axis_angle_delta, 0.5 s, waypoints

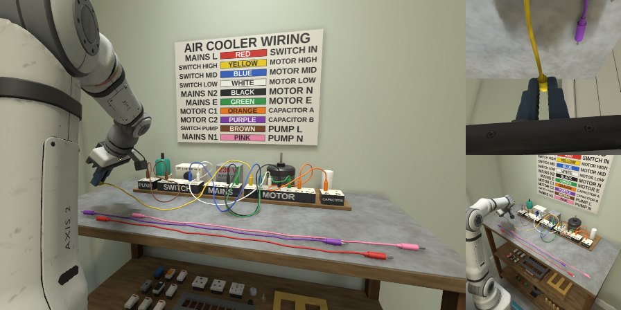R 490 313 86, 11 64 -76, -99 5 -11, 10. Camera -55 -208 248, 97 22 -14, 22 -97 0

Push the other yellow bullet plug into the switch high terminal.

position: 7.1 -3.8 8.8; rotation: -0.07 -1.00 0.01 25.8; gripper: 0.0
